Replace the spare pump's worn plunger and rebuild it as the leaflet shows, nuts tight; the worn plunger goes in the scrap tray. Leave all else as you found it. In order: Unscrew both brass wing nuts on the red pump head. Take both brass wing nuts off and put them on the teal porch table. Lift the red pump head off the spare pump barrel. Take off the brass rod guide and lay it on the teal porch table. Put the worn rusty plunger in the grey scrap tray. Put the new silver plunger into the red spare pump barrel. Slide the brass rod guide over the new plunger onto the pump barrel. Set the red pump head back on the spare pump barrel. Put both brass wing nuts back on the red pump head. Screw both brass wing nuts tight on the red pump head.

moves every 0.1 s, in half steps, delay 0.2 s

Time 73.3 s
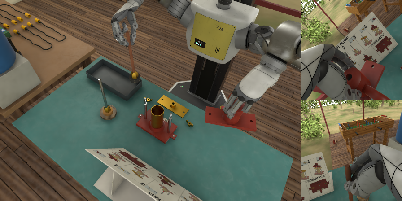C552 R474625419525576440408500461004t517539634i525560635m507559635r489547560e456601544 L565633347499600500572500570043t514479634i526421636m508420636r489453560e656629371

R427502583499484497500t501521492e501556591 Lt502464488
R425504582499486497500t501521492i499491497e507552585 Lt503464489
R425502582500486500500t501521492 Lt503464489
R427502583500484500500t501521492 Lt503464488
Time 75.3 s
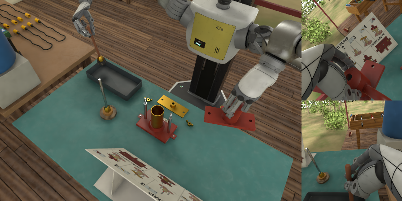C552 R426656473544576451426500433003t517539634i526559635m505558635r489547560e466627589 L565632347500600500572500570043t514479634i526421636m508420636r489453560e656629371

Rt500521492 Lt503464489
R504494501t500521492 Lt503464489
Rt500521492 Lt503464488
Rt500520492 Lt503464488
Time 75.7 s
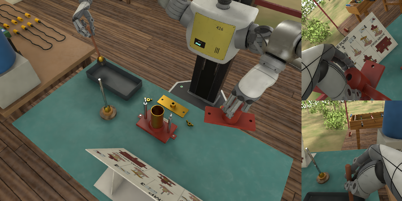C552 R426656473544576451426500433003t517539634i526559635m505558635r489547560e466627589 L565632347500600500572500570043t514479634i526421636m508420636r489453560e656629371

R504496501t500520492 Lt503464488
Rt500521492 Lt503464488
R503500503t500520492 Lt504464488
R503516503t500520492 Lt504464489
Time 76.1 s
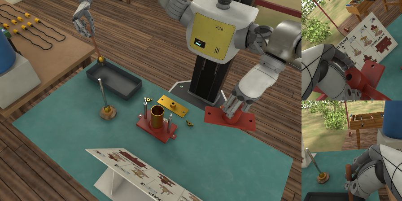C552 R426656472544576452426500433003t517539634i526559635m505558635r489547560e466627589 L565632347500600500572500570043t514479634i526421636m508420636r489453560e656629371

R501534503t500520492 Lt504464489
R501544503t500520492e494512498 Lt504464488
R504548501t500520492e492526499 Lt504464488
R509546499501500503500t499520492i497491496e492520497 Lt504464488
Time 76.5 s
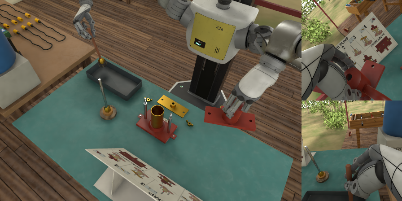C552 R426661473544576452426500433003t517539634i526559635m505558635r489547560e466628590 L565632347500600500572500570043t514479634i526421636m508420636r489453560e656629371

R520538492508500509500t499520492 Lt504464489
R542518476516500522500t499520493 Lt504464489
R561500464521498531500t499520493 Lt504464488
R565498459524500534500t499520492 Lt504464488
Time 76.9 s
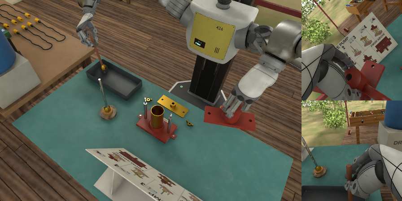C552 R429672471540579455426499433003t517539634i525559635m505558635r489547560e465630589 L565632347500600500572500570043t514479634i526421636m508420636r489453560e656629371

R562506460524500534500t499521492 Lt504464488
R560514461524500534500t499520492 Lt504464488
R557522463526500534500t499520492m501488494 Lt504464488
R555530464526500534500t498519493 Lt504464488
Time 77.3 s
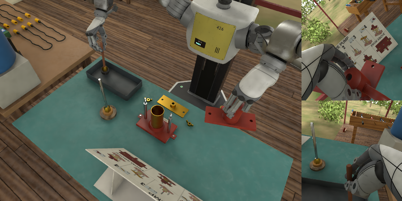C552 R441672462518594470427492432003t517540634i525559635m505558635r489547560e460622580 L565632347500600500572500570043t514479634i526421636m508420636r489453560e656629371

R554538466526500534500t498519493e474434392 Lt504464488
R551544469526500534500t498518493e480430375 Lt504464488
R545550473526502534500t498518493e485436358 Lt504464488
R543552474524500534500t498519493e494444344 Lt504464488
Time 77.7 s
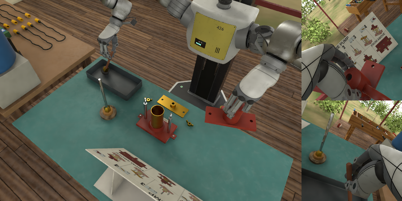C552 R452677454493599488430486430004t517540633i525560635m508559635r489547560e455609558 L566633347500600500572500570043t514479634i526421636m508420636r489453560e656629371

R542552476524500534500t498519493 Lt504464488
R541554478524500534500t498519493 Lt504464489
R537558479524500534500t498519493 Lt504464489
R531564483524500534500t498519493 Lt504464488
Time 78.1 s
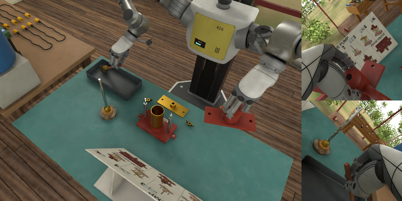C552 R460689448468594506434482427004t517540633i525560635m508559635r489547560e455599523 L565633347500600500572500570043t514479634i526421636m508420636r489453560e656628371

R525566488524500534500t498519493 Lt504464488
R520568490522500533500t498519493 Lt504464488
R515564493521500531500t498519493 Lt504464488
R511550498517500525500t498519493 Lt504464488
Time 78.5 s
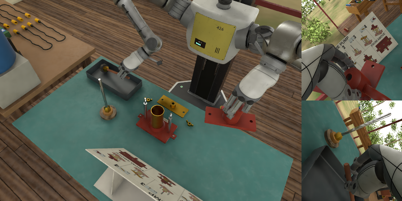C552 R465702444445580523439480423004t517540634i525560635m508559635r489547560e463605486 L565633346500600500572500570043t514479634i526421636m508420636r489453560e656628371

R506534500511500517500t498519493 Lt505464488
R501516503t498519493 Lt505464488
Rt498519493 Lt505464488
R501498504t498519493 Lt505464488
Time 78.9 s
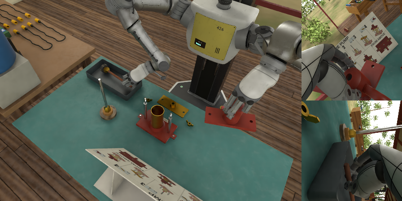C552 R467712443433567532442479421004t517539634i525560635m508559635r489547560e468614471 L565633346500600500572500570043t514479634i526421636m508420636r489453560e656628371

R501500504500500500500t498519493 Lt505464488
Rt498519493 Lt505464488
R499498502t498519493 Lt505464488
R501496503t498519493 Lt505464488
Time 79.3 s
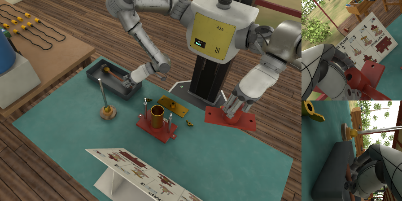C552 R467712443432566532442479421004t517539634i525560635m508559635r489547560e469614471 L565632347499600500572500570043t514479634i526421636m508420636r489453560e656628371

Rt498519493 Lt505464488
Rt498519493 Lt505464488
Rt499519493 Lt505464488
R499500504t499515495i499493497m498490495 Lt505464488
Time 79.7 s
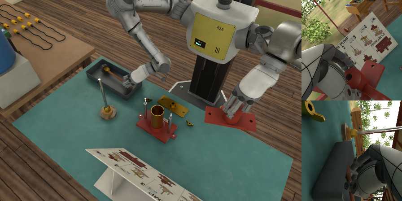C552 R467712443432566532442480421004t517539634i525560635m508559635r489547560e469614471 L565633347499600500572500570043t514479634i526421636m508420636r489453560e656628371

Rt499505498i500498499m499497498 Lt505464488
R499500504t500499500i500501500m501500500 Lt505464488
Rm501501500 Lt505464488
Ri499500500 Lt505464488
Rt500500499i499500500m500502500 Lt505464488m499517495
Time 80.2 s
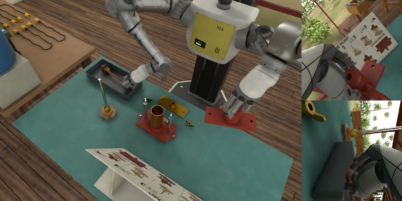C552 R467712443433566532442480421007t516537634i526562635m508560635r489547560e468614471 L566633347499600500572500570043t514479634i526421636m508420636r489453560e656628371

Rt499496500i500504500m500507500r500498504 Lt505464488
Rt499492500i500508500m499510500r500497507 Lt505464488
Rt499493501i500508500r500497507 Lt505464489
Rt499497500r500499506 Lt505464489
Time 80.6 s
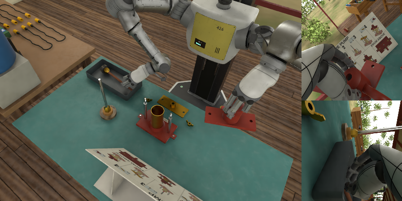C552 R467712443433567532442479421013t516535633i525564635m508564635r489545563e468614471 L565633347499600500572500570043t514479634i526420636m507420636r489453560e656628371

Lt505464489
Rr500500502 Lt505464489
Rr500500501 Lt505464489
Rt500500501r500500501 Lt505464488
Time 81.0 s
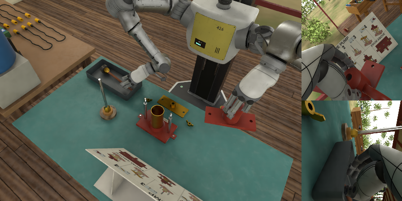C552 R467712443433567532442479421024t515531634i525571635m507570635r489544571e468614471 L565633347499600500572500570043t514479634i526421636m507420636r489453560e656628371

R501496503 Lt505464488
R506482500 Lt505464488
R511464498 Lt505464489
R516446495498500499500 Lt505464489
R517438493495502496500t500498500i500501500m499502501 Lt505464488
R504436489485506488500t500497500i500502500m499503501 Lt505464488
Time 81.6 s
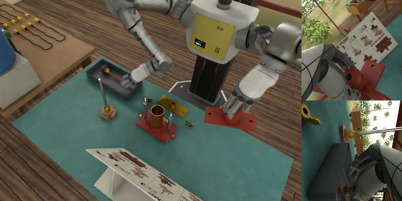C552 R469705442433567532442479421023t515531635i525571635m507570635r489544571e470609473 L565633347500600500572500570043t514479634i526421636m507420636r489453560e656628371

R485438488475510481500 Lt505464489
R474446491469512474500m500501500 Lt505464489
R469454492465512473500 Lt505464488
R469458492465512473500 Lt505464488
